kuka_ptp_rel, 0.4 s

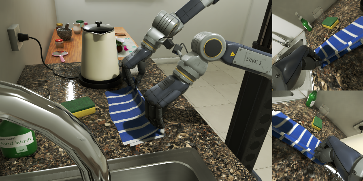R joints -12 57 -56 63 15 -80 57, 567 109 47, -3 0 -100, 100 5 -3, 0, tips 15 40 124, 22 50 126, 4 48 125, -12 47 122, -28 49 109. L joints 62 50 -69 90 38 -71 17, 553 328 46, -3 0 -100, -100 -5 3, 0, tips 15 -44 125, 23 -55 127, 2 -48 125, -12 -47 122, -28 -49 109. Torso joints 654. Camera 745 806 413, -23 -85 -48, -97 24 3

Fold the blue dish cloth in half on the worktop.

R: PTP_REL {A1 0.09, A2 -0.08, A3 0.04, A4 0.35, A5 0.27, A6 -0.28, A7 -0.25}
L: PTP_REL {A1 -0.03, A2 -0.03, A3 0.33, A4 0.18, A5 -0.02, A6 -0.71, A7 0.13}
